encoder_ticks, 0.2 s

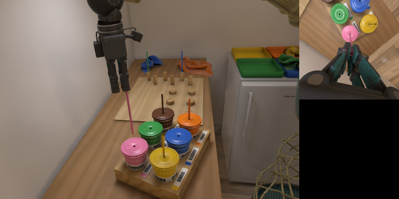R joints 127 -17 50 54 -31 -79 24, 786 320 1167, 0 0 -100, -47 88 0, 5. Torso joints 634. Camera 555 854 1438, 23 -84 -49, -97 -22 -8
3494,1854,2620,2666,1700,1146,2316,5,634

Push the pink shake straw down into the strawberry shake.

3485,1855,2615,2683,1695,1169,2321,0,634
